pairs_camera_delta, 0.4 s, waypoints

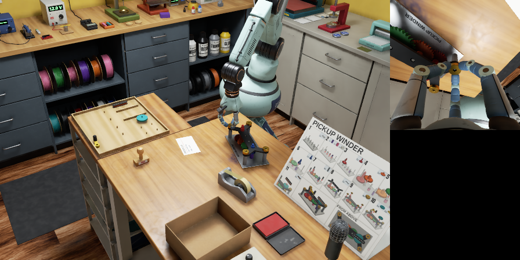R 157 -25 1716, 1 82 57, -40 -52 76, 19, tips 0 -17 146, 15 8 146, -15 10 146. Base. Camera 1824, 1 -83 -56

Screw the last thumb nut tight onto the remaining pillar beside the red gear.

position x=-1 y=-1 z=+0 rotation rx=+0.4 ry=+12.8 rz=+9.1 grip=-15 thumb thumb_x=+0 thumb_y=+25 thumb_z=-14 index index_x=-28 index_y=-17 index_z=-21 middle middle_x=+28 middle_y=-18 middle_z=-22 | base forward=+0 left=+0 turn_left=+0.0
